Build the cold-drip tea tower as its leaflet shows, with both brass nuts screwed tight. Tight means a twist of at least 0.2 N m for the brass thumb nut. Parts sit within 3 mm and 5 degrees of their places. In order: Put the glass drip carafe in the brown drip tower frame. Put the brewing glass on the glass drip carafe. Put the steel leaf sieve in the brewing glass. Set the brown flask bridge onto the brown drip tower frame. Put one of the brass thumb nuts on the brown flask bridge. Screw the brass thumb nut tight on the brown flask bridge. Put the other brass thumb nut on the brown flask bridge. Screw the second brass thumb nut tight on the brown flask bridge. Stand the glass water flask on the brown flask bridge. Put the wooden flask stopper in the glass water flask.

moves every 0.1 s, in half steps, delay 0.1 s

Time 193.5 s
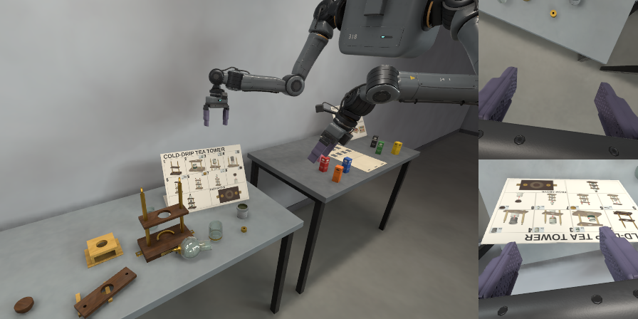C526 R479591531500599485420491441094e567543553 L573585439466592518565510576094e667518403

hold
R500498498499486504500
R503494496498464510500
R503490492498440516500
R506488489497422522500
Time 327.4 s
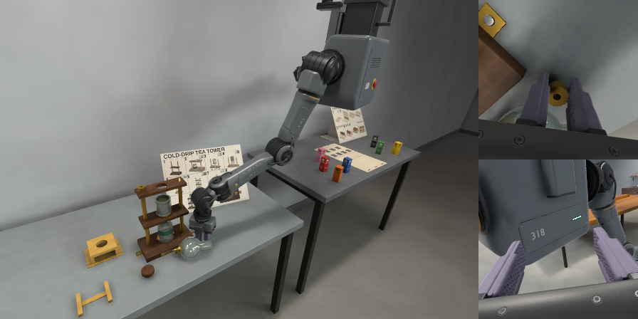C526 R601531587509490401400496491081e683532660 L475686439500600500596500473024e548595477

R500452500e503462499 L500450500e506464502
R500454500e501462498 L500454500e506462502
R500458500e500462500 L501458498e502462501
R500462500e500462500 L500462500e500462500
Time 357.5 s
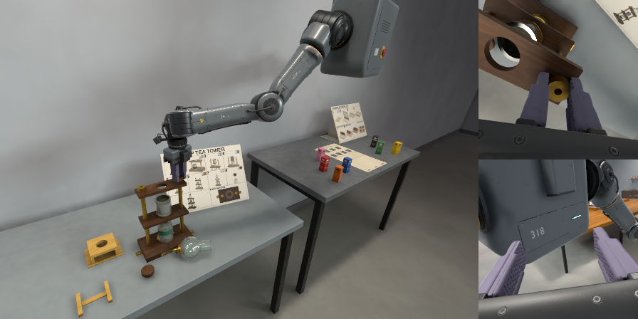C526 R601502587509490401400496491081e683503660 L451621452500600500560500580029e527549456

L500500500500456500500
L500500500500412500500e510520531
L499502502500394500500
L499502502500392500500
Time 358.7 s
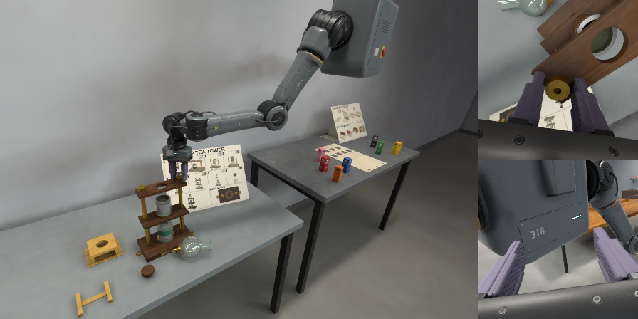C526 R601502587509490401400496491081e683503660 L451621451500600501400500502034e536560473

L500500500498394499500
L500500500499394502500
L500500500499394502500
L500500500500392500500
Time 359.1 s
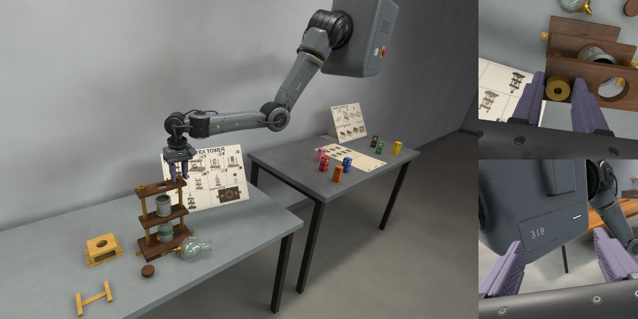C526 R601502587509490401400496491081e683503660 L451621451499600500431500428034e538562476

L498500499500392500500
L498500499500394500500
L500500500501394498500
L499500502501394498500
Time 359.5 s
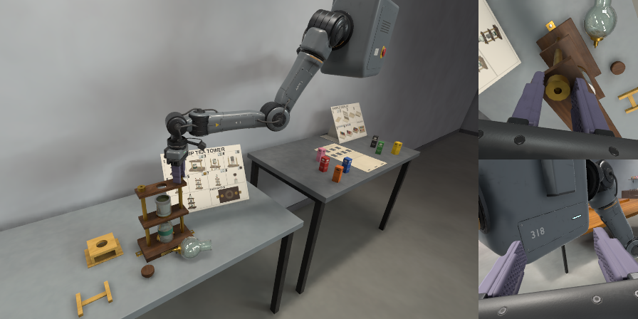C526 R601502587509490401400496491081e683503660 L451621451500600501508501400034e538562477

L500500500498392499500
L500500500498392499500
L500500500500394500500
L500498500500394500466
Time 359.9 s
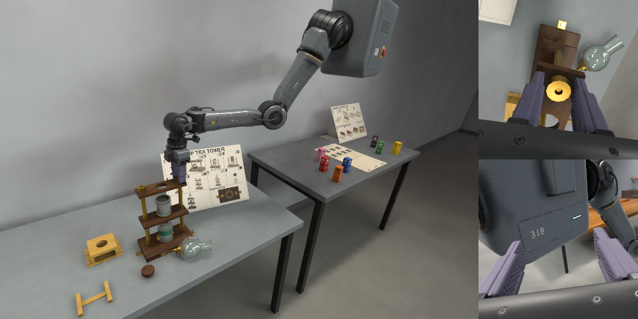C526 R601502587509490401400496491081e683503660 L451621451500600500572500431034e536561478

L500500500500394500500e471484511
L500500500500400500500
L500500500500438500500
hold
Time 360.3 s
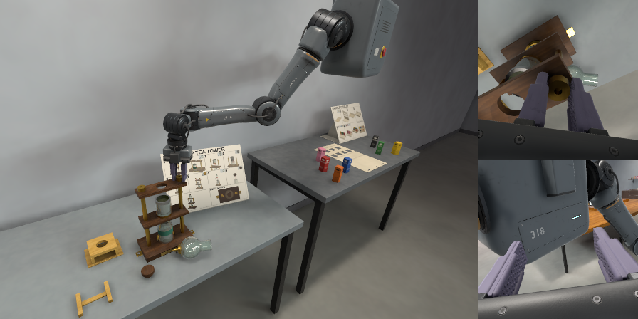C526 R601502587509490401400496491081e683503660 L451621451500600500600500503026e530557481

hold
hold
hold
hold
L497500501500544500500
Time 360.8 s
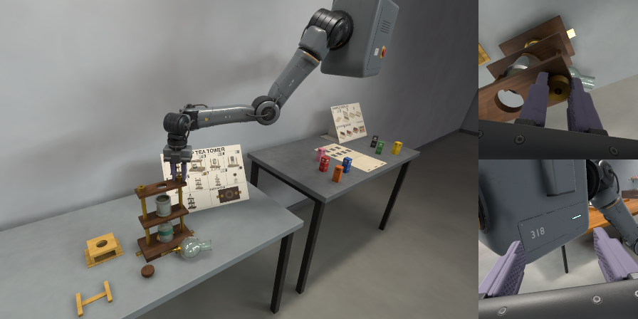C526 R601502587509490401400496491081e683503660 L451621451500600500600500503026e530557481

L497500501500588500500
L497500501500602500500
L497500501500602500500
L497500501500602500500
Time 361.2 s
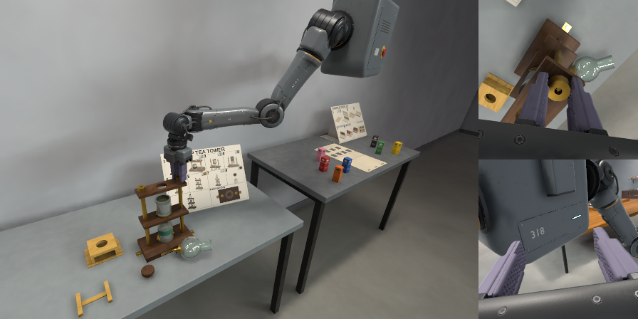C526 R601502587509490401400496491081e683502660 L451621451500600500583500444026e533559479

L497500501500602500500
L497500501500602500500
L497500501500602500500
L497500501500602500500
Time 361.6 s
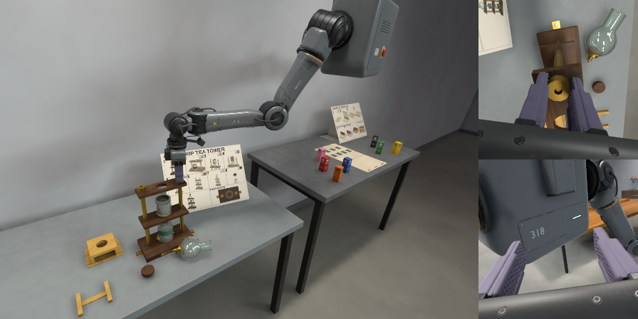C526 R601502587509490401400496491081e683503660 L451621451500600500508500400026e537561477

L497500503500602500500
L497500503500602500500
L497500503500602500500
L497500503500600500500
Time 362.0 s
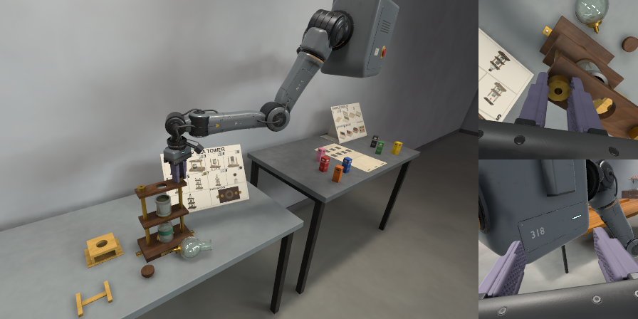C526 R601502587509490401400496491081e683503660 L451621451500600500435500424026e538561476

L497500503500602500500
L497500503500602500500
L499500504500602500500
L499500504502602501500
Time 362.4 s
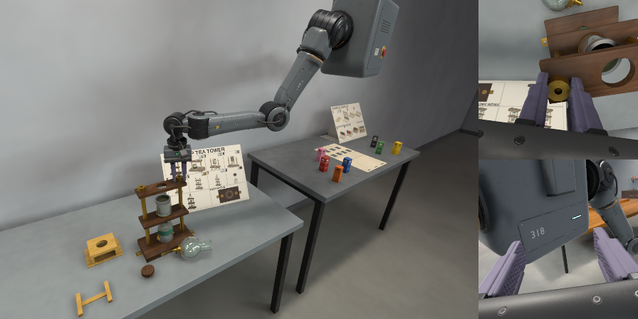C526 R601502587509490401400496491081e683503660 L451621451500600500401500483026e537561474

L499500504500598500500
L499500504500582500500
L499500502502564501500
L498500499502556501500
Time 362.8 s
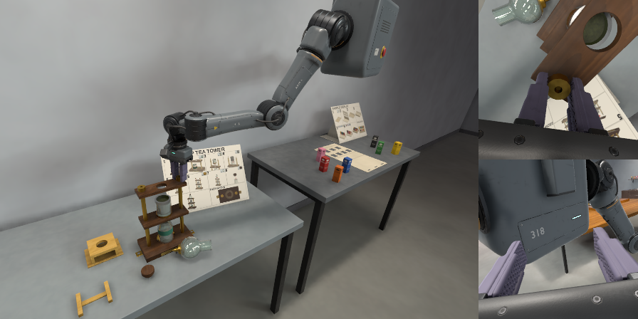C526 R601502587509490401400496491081e683502660 L452621452501600499413501549026e535559471

L496500499500554500500
L496500501500554500500e491492490
L497500501500552500500
L497500501500554500500
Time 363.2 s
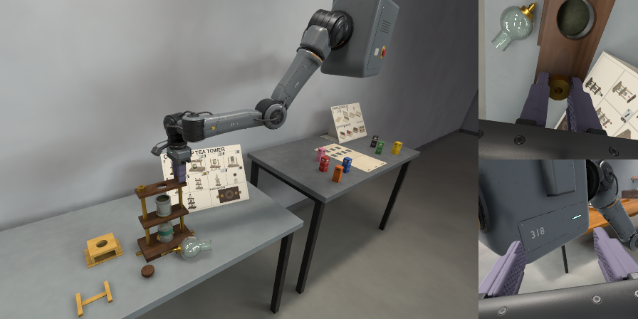C526 R601502587509490401400496491081e683502660 L452621452500600500440501580024e533557468

L497500501502552501500
L497498501502534501500
L497498501500514500500
hold
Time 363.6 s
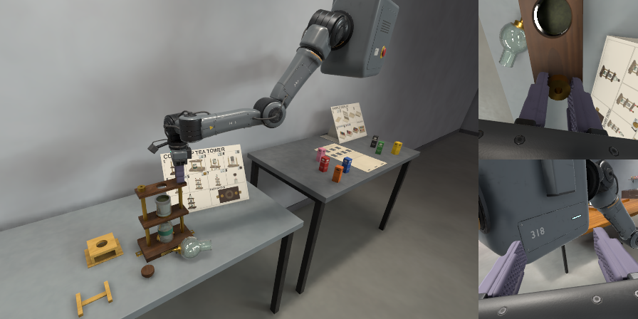C526 R601502587509490401400496491081e683503660 L452621452500600500465500594025e531555466

hold
L497498501500502500515
hold
hold
hold
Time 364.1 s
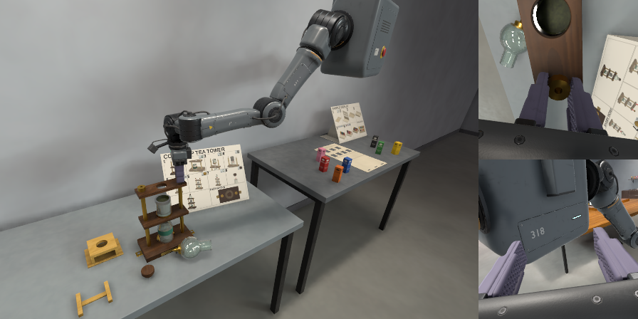C526 R601502587509490401400496491081e683503660 L451621452500600500466500594039e531555466

hold
hold
hold
hold
L500478500
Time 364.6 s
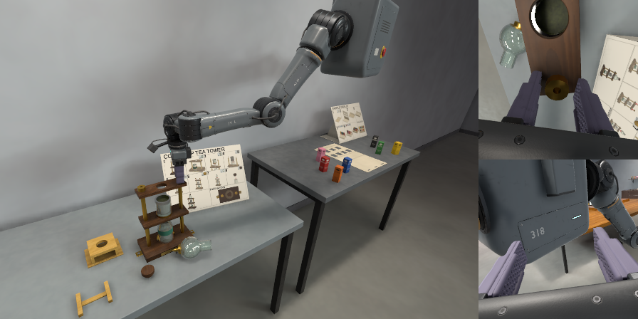C526 R601502587509490401400496491081e683503660 L451621452500600500467500594040e531555466

L498456499499496502509
L496454501492482510500
L497464497482466519519
L503482492480450527500
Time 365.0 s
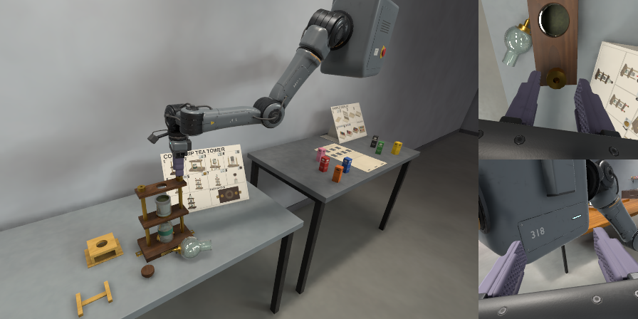C526 R601502587509490401400496491081e683503660 L451612451493599493454503589057e534558470

L504492489481438536507
L515492482486428538500
L527488474495424538500
L533482467501422539500
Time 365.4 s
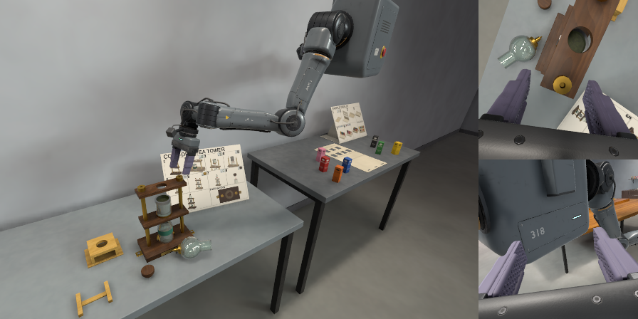C526 R601502587509490401400496491081e683503660 L454609447475593473415493552064e553563458

L539476463505420540500
L541474464510420542500
L543478463514422543500
L546484466517424547500
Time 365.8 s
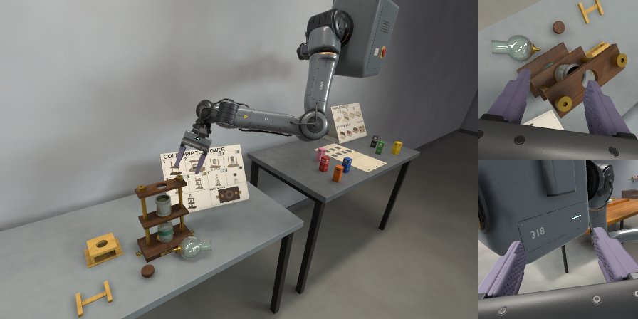C526 R601502587509490401400496491081e683502660 L462604440468587463406465501064e566562450

L547488470518428549500
L550494473522430551500e570468453
L551502476525432554500e566466460
L555510484527434554500
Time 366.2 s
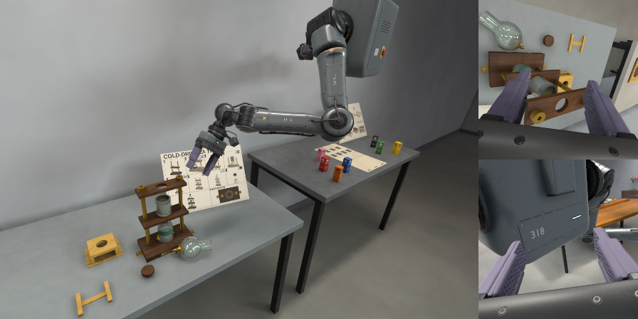C526 R601502587509490401400496491081e683503660 L474603433457578455447438442064e586554438

L555516488528440551500
L544516490525454543500
L531512496518468532500
L515506499509484516500
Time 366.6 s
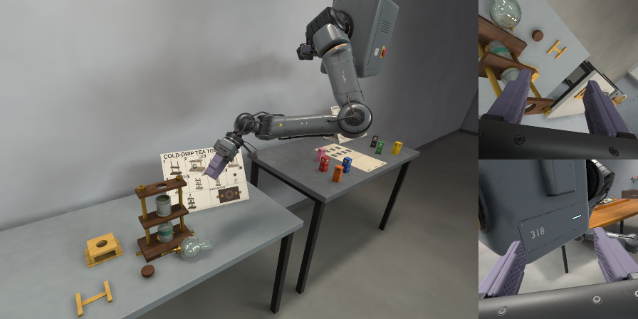C526 R601502587509490401400496491081e683503660 L483605431450572452490440420064e595552437

hold
L499500497
hold
hold
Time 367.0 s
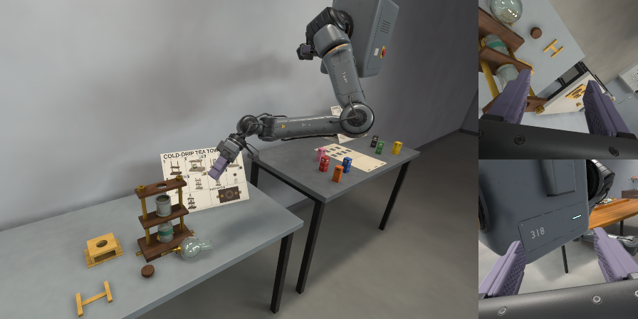C526 R601502587509490401400496491081e683503660 L485606431449571452496442419064e598552439

R500506500 L500506500
R500514500e500516500 L500514500e501518504
R500524500e500530500 L500524500e501530503
R500534500e500538500 L500532500e500536500
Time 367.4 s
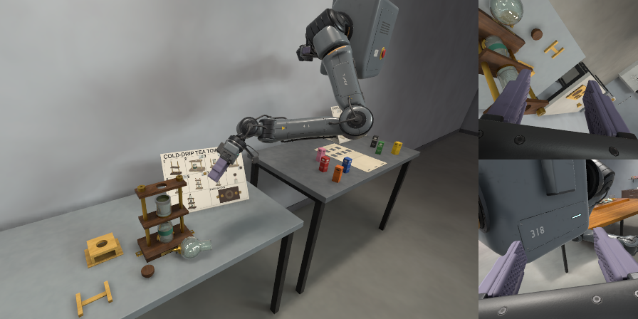C526 R601505587509490401400496491081e683506660 L485609431449571452496442419064e598556440

R500542500e500538500 L498540499e500538500
R500550500e497540501 L500550500e499542502
R500546500e498540499 L500548500e499542502
R500540500e500540500 L500540500e499540502
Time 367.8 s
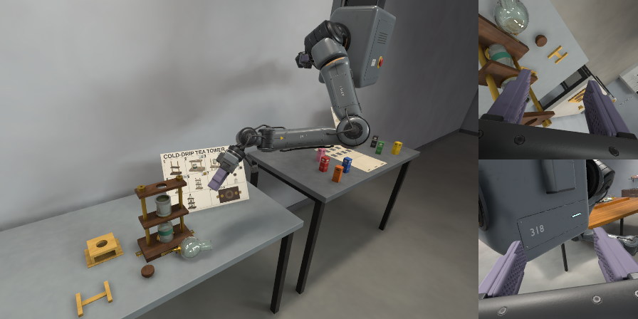C526 R601515587509490401400496491081e682515660 L484620431449571452496442419064e598565440

R500540500e500538500 L500538500e500540500
R500540500e500540500 L500540500e500540500
R500540500e500540500 L500542500e500540500
R500538500e500540500 L500538500e500540500
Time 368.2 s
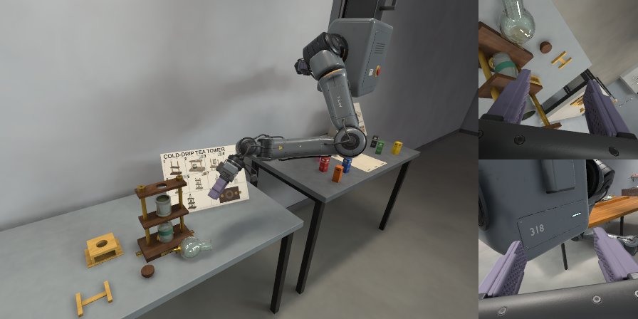C526 R601523587509490401400496491081e682521660 L484627431449571452496442419064e598571440

R500540500e500540500 L500538500e500540500
R500540500e500540500 L500538500e500540500
R500540500e500540500 L500540500e500540500
R500542500e500540500 L500542500e500540500
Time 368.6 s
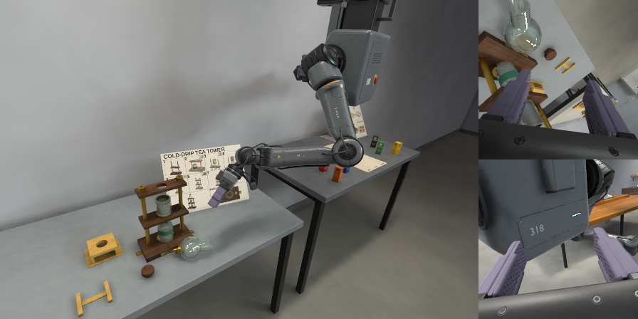C526 R601533587509490401400496491081e682533660 L484637431449571452496442419064e598583440

R500538500e500540500 L500540500e500540500
R500538500e500540500 L500538500e500540500
R500540500e500540500 L500538500e500540500
R500538500e500540500 L500538500e500540500
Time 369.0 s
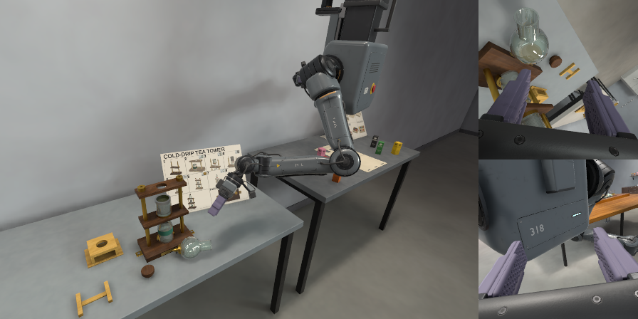C526 R601542587509490401400496491081e682542660 L484646431449571452496442419064e598592440

R500538500e500540500 L500540500e500540500
R500540500e500540500 L500540500e500540500
R500540500e500540500 L500540500e500540500
R500540500e500540500 L500540500e500540500
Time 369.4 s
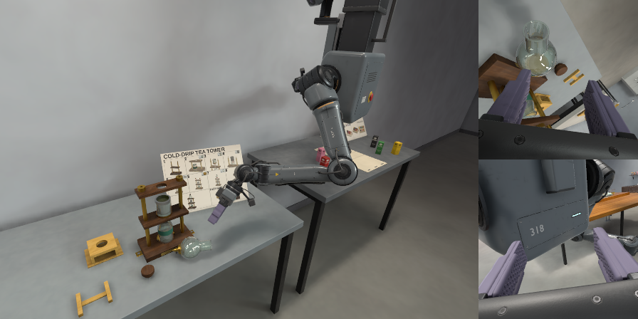C526 R601551587509490401400496491081e682551660 L484655431449571452496442419064e598601440

R500538500e500540500 L500538500e501540498
R500530500e503540499 L500530500e501538496
R500520500e503530499 L500518500e501528496
R500510500e500516500 L500508500
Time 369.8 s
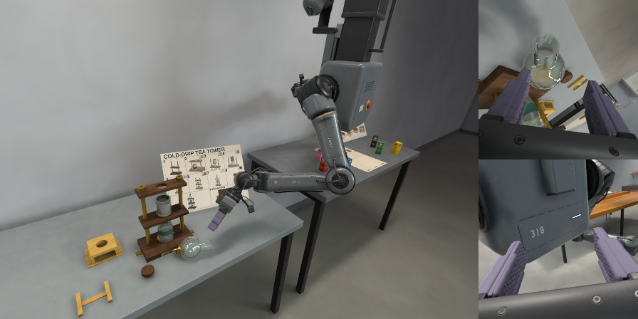C526 R601558587509490401400496491081e683559660 L484662431449571452496442419064e598609439

Re500502500
hold
hold
hold
L496526499501498498500
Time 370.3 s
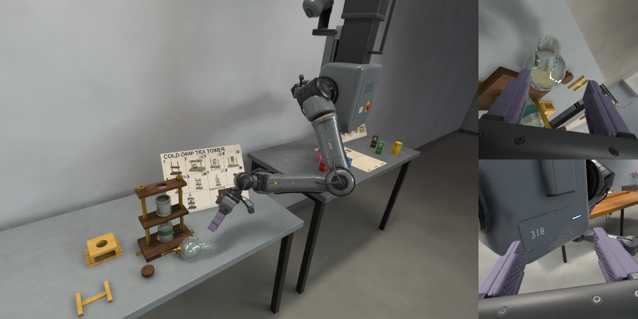C526 R601558587509490401400496491081e683559660 L484662431449571452496442419064e598609439

R500500500 L491550497
L483558489501498498500
L479558482
L478550479
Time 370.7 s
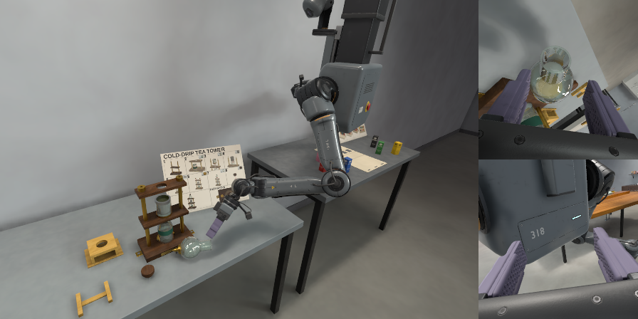C526 R601558588509490401400496491081e683559660 L482672429451572451496442418064e593613443

L482538481500500500460
L488520487500500500460
L496508494500500500460
hold
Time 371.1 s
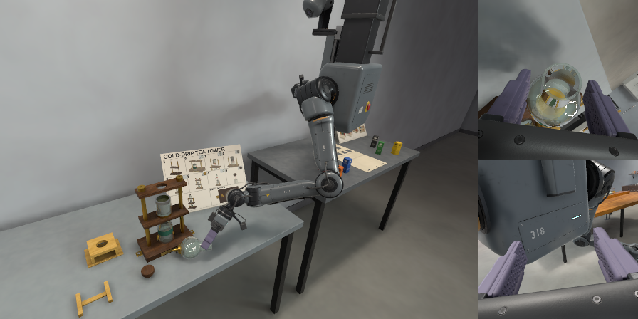C526 R601558587509490401400496491081e683559660 L478679426451572451496442419064e590614445

hold
L499500502501500498460
L499500502501500498460
L500500500500500500500
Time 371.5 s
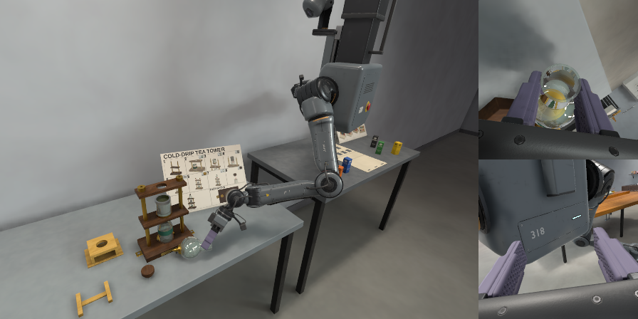C526 R601558587509490401400496491081e683559660 L478679426451572451496442418041e590614445

hold
hold
L500482500
L500464500
L498450499
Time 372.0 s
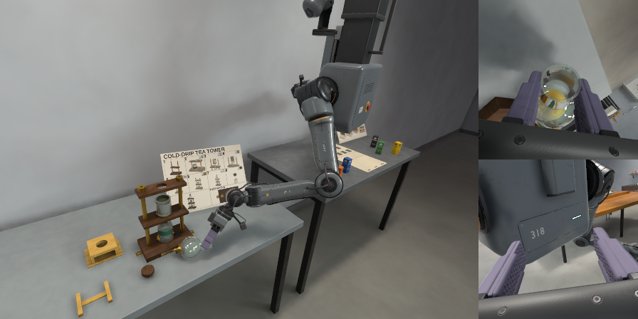C526 R601558587509490401400496491081e683559660 L478678426451573451496442418041e591614445

L498444499
L498450499
L498462499
L500478500
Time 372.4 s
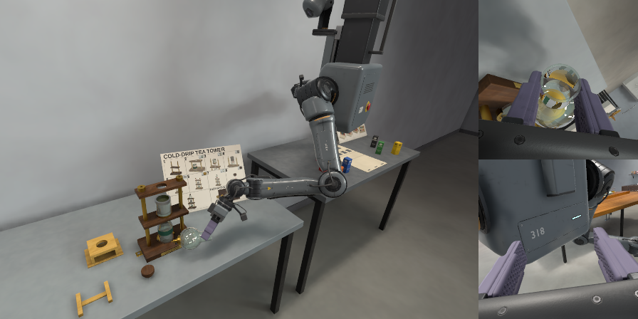C526 R601558587509490401400496491081e683559660 L478667426451573451496442418041e592612443

hold
hold
hold
L494478494493504495500
